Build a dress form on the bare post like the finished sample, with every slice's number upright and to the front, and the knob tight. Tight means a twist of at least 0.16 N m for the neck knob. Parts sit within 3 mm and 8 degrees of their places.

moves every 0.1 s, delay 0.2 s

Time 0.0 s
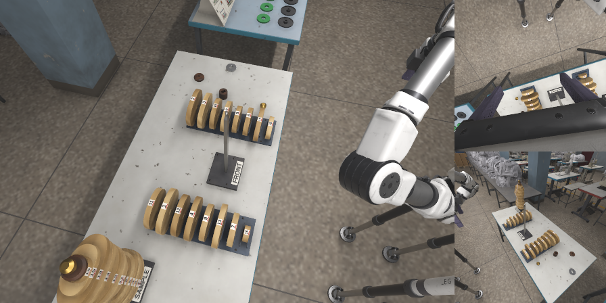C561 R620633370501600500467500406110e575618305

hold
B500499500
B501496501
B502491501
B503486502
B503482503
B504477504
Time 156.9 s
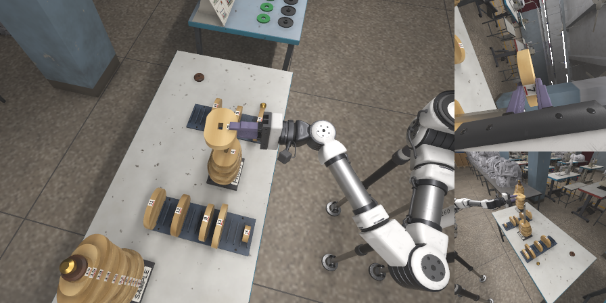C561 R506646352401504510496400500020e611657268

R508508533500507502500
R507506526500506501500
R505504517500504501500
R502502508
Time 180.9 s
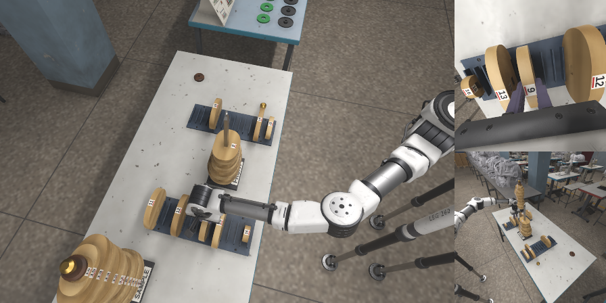C561 R487738313500600500403500522021e574658297

hold
R500495500
R500488500
R500477499
R500469499
R500463500e502480496
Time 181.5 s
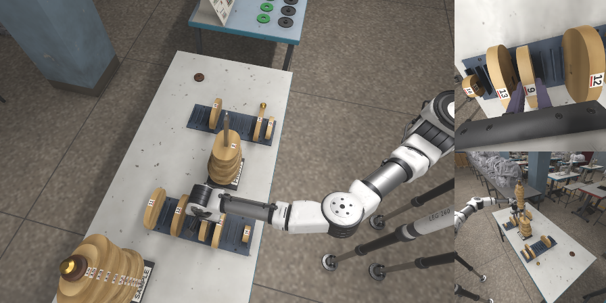C561 R487737313500600500403500522020e574657297

R500460500e503476497
R500458501500500501500e504476496
R500458500501500502500e507478494
R502460501502499507500
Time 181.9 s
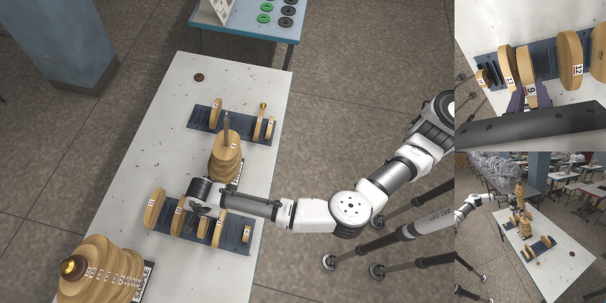C561 R487723313500600500403500522020e575649295

R503463501502498512500
R504467502503496516500
R504471503503496518500
R504474503503496519500e532487474
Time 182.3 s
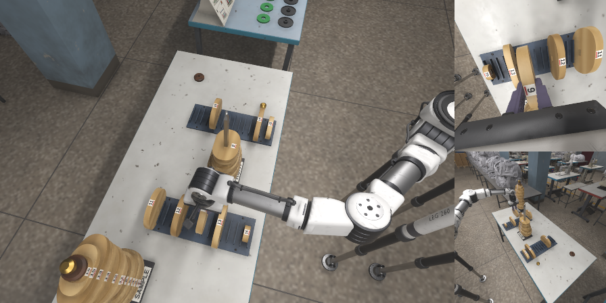C561 R487707313490600501403490521020e581641289

R504474504503497519500e532487477
R504474505504497519500e530489480
R505474506504497519500e531492481
R505473506504496519500e529493484
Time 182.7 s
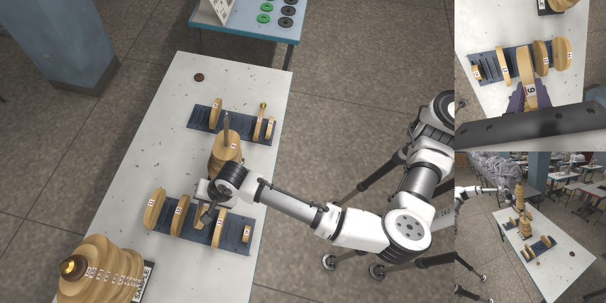C561 R489696314465594503408465515020e594636279

R505472507503497519500
R505472509503497519500
R507472511503498519500
R508472514503498519500
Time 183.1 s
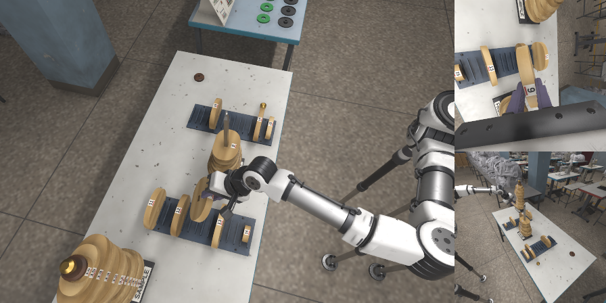C561 R491685317441581504420441509020e606633273

R509471516503499519500
R509471517503499519500e515512492
R509470518502499519500
R511469521502499519500
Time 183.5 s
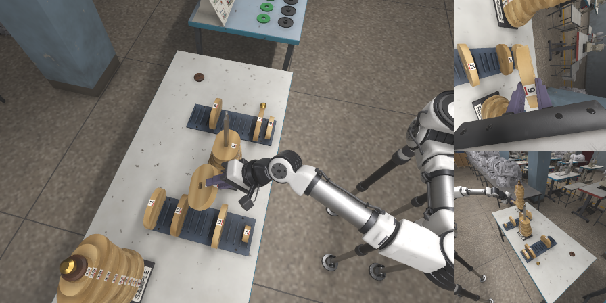C561 R494673322422562505438422505020e615634268

R513468524502499520500
R515469526502500520500
R516469528502500520500
R516470531502501519500
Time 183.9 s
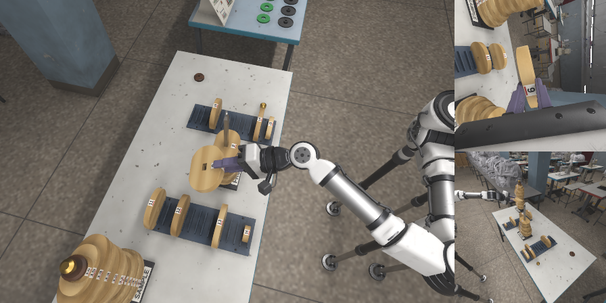C561 R498661331408539505461408502020e618643266

R515472533501502518500
R514480534501504515500e485522508
R513488535501505512500e485519507
R511497536501506508500
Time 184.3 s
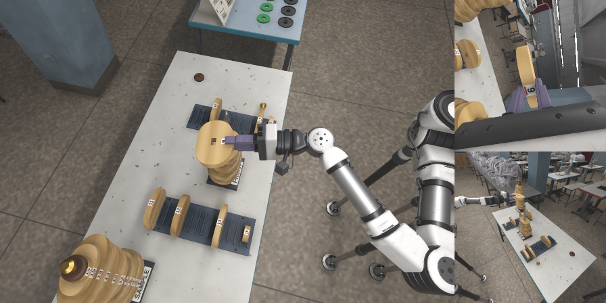C561 R504649343401514506486401500020e615655267

R510503536501507504500
R509505536500507502500
R509506533500507502500
R506506526500506502500
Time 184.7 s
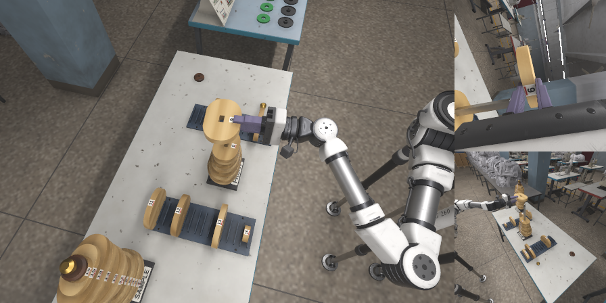C561 R508646357401502514498400500020e608662270

R504505517500504501500
R502502509
hold
hold
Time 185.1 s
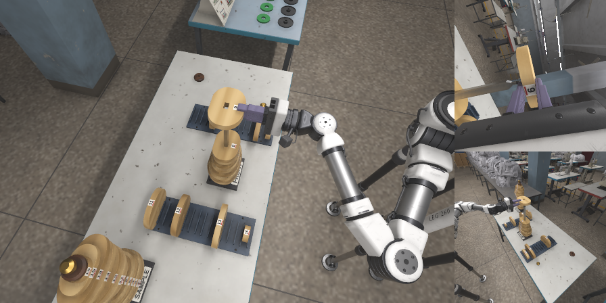C561 R511649368402500522500400500020e603665273

R500500499
hold
hold
R500504500e501501500
R499508501501501500500e502505500
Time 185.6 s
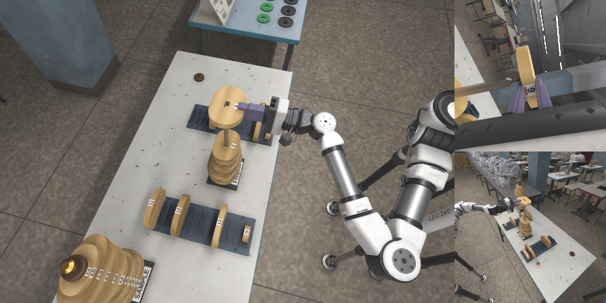C561 R511649369402500522500400500020e603665273

R499512501e502509502
R499514501
R500514501
R500514500
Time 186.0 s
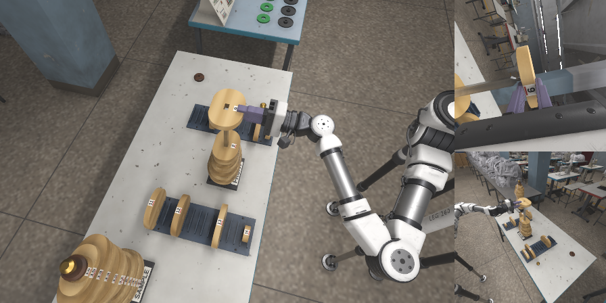C561 R511652369403500523500400499020e603667273

R500514500
R500515500
R500516500
R500518500
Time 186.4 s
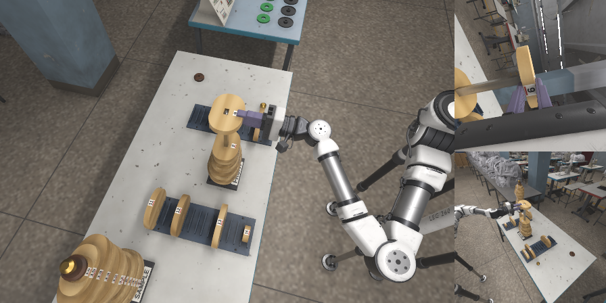C561 R511658369403500523500400499020e605672274

R500525500
R501532500e510522503
R500539500e513526504
R500543500e515529506
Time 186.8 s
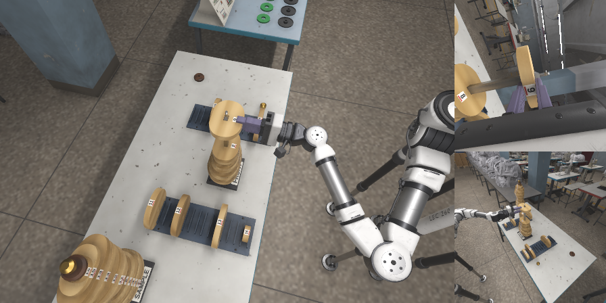C561 R511667369403500523500400499020e607679275

R500545501e516531508
R501543501e516529508
R501535500e514523507
R501526500500500500500e511516505
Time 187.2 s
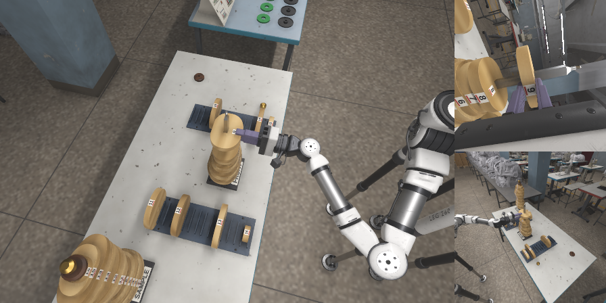C561 R511684369403500523500400499020e613690277

R500517500
R500511500
R500506500
hold
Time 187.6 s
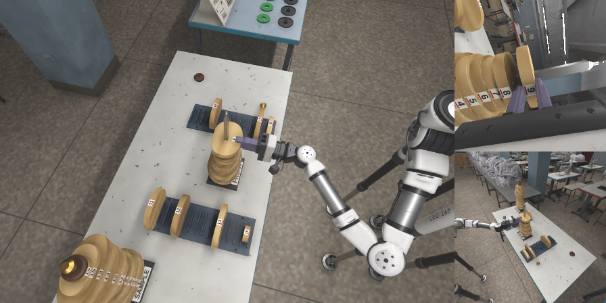C561 R511694369403500523500400499020e617697279

hold
hold
R500500501500500500514
R500500501500500500504
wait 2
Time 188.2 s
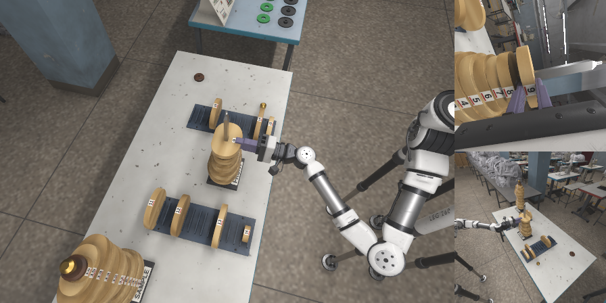C561 R511695369403500523500400499020e618698280

hold
hold
hold
hold
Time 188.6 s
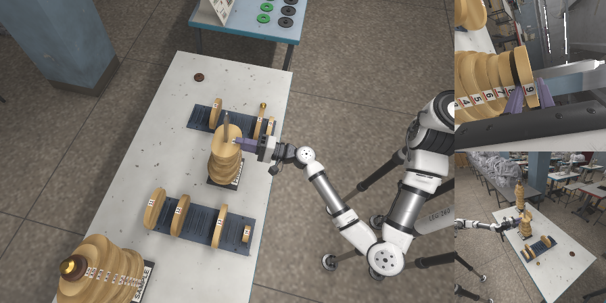C561 R511696369403501523499400499026e618698280

R503496498
R507496497
R511496496
R513496497
R514496497
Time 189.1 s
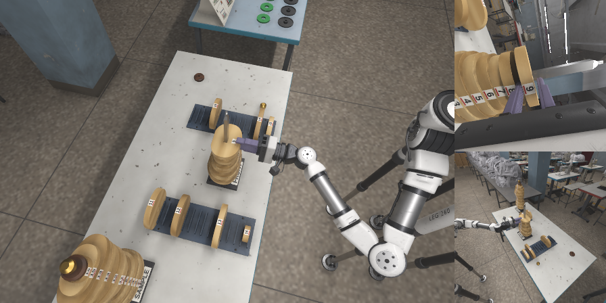C561 R512696369403501523499400499027e618698279

R514496497500500501509
R516497498
R514499501500500499500
R511504511498501496500
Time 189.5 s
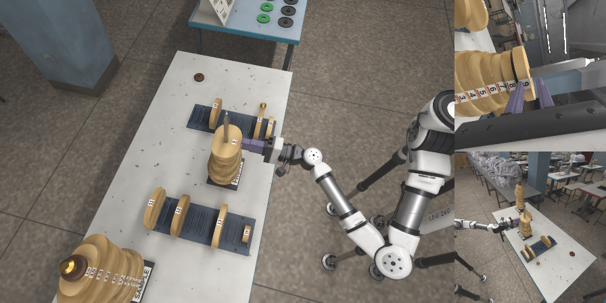C561 R517694368403500523500400499024e622698278

R509505521497502492500
R511507532496504488500
R514508539495505485500
R516510544493505483500
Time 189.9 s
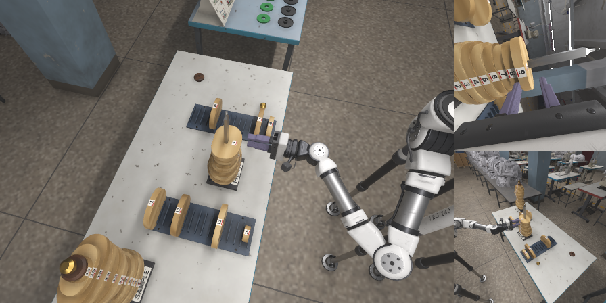C561 R522696373403508524492400502036e621696277

R516510546493505482500
R515510547493505482500
R514510547493505482500e447491538
R511510544493504482500e450491542
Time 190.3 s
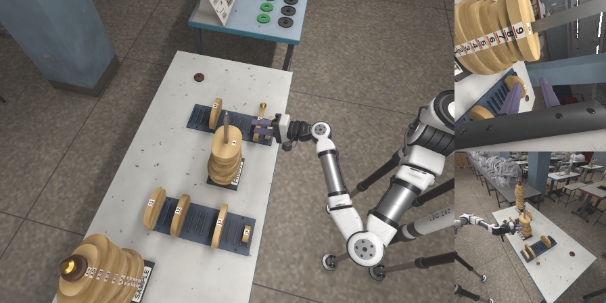C561 R527699389409529529473404510036e601691284

R507510541493503481500
R501511537494502481500
R495511535494501481500
R490511531494500481500
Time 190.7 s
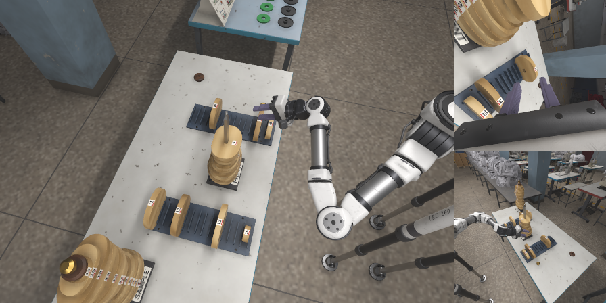C561 R531704408423557530448418522036e581688300

R485510529493500482500
R479510525493499482500
R475510522494498482500
R471511518494497481500
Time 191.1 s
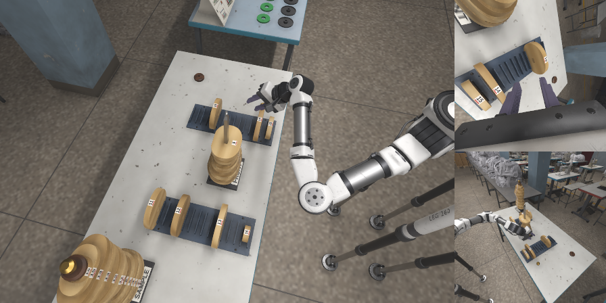C561 R526708421441577524428436528036e569685317

R467511516494496482500
R464510515493495482500
R462510514493495483500e488480545
R461510513493495483500e490477549
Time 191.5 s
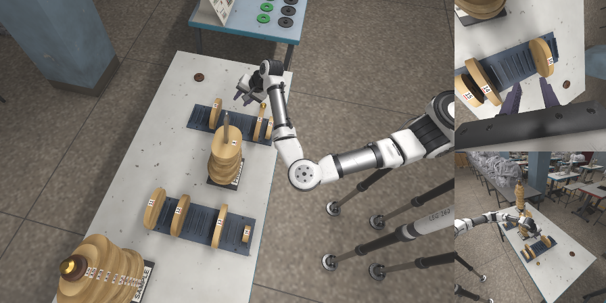C561 R514713428462591515413460529036e562680332

R460510512494495483500
R465511512495496485500
R471513511495497488500
R479517508496498491500
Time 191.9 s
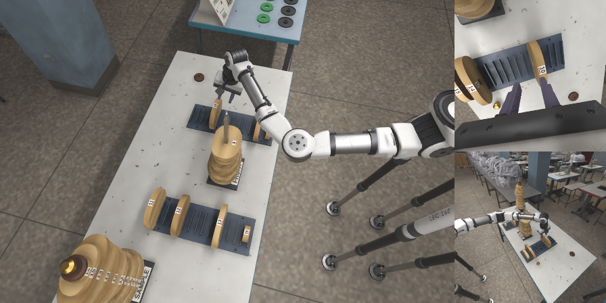C561 R498717433486599505404485525036e557671353

R485520504497498494500
R491519500499499497500
R495515499499500499500
R498509498
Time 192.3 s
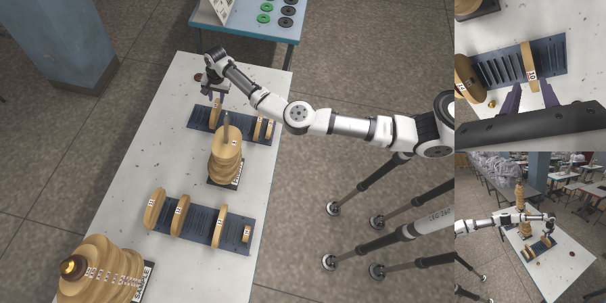C561 R491724436499600500403499523036e559666374

hold
R499501499
hold
hold
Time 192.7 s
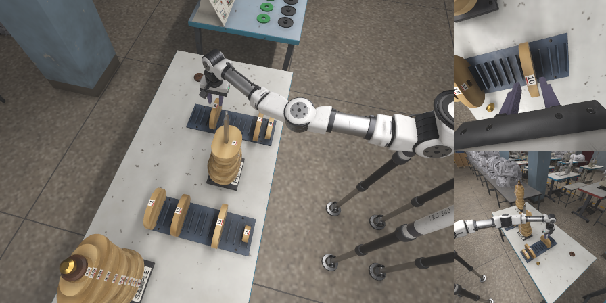C561 R490727436500600500403500523036e560667377

R500503500
R500506499
R499510499
R499512499
R500514500
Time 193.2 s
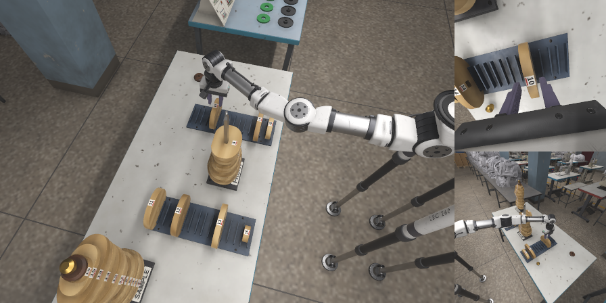C561 R490728436500600499403500523036e560667378

R499514500
R499512500
R499509500
R500505500
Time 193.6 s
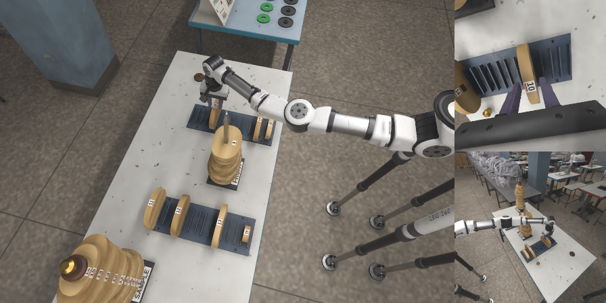C561 R490733435500600499403500523036e561669379

hold
hold
R500500500500500500464
hold
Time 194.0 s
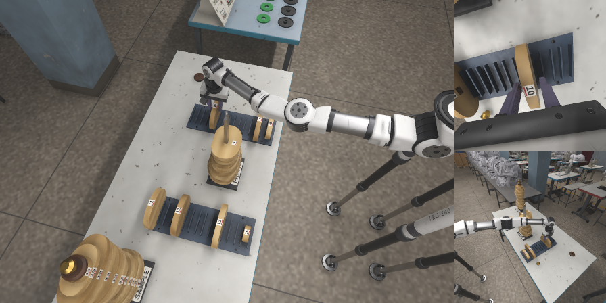C561 R490736435500600500403500523036e561670380

hold
hold
hold
hold
hold
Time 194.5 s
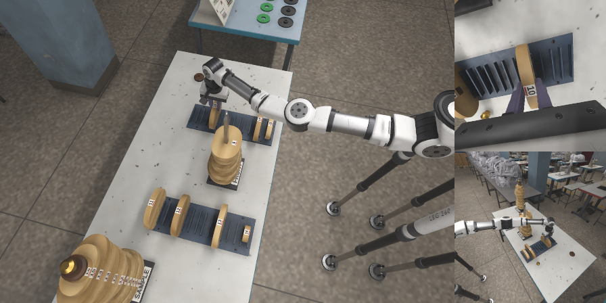C561 R490736435500600500403500523021e561670380

hold
R500495500
R500489500
R500478500
R501470500
R501462500
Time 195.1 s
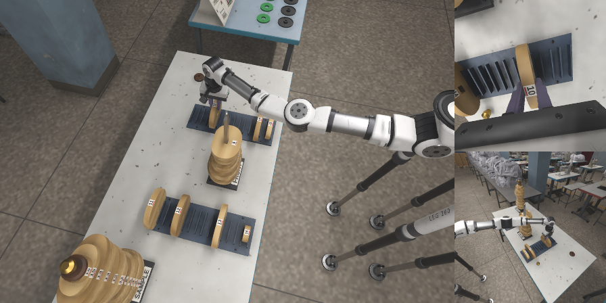C561 R490733435500600499403500523021e561669379

R501460500e495481493
R502458500501500502500e494483484
R504460497502501505500e491489474
R507463495504502510500e491498457
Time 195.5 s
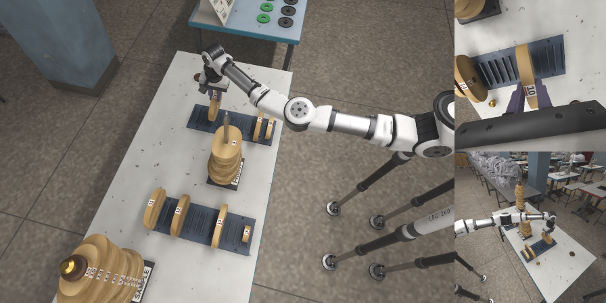C561 R490719435499600500403499523021e559664376

R510468494505503514500
R512472493506503516500
R513474493506504517500
R513475493506504517500
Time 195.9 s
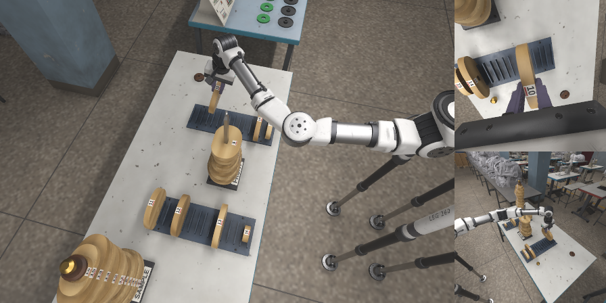C561 R493704434483598505405483525021e556662361

R513474492506504517500
R513473492507504517500
R513473491507504517500e504500465
R513473489507503517500
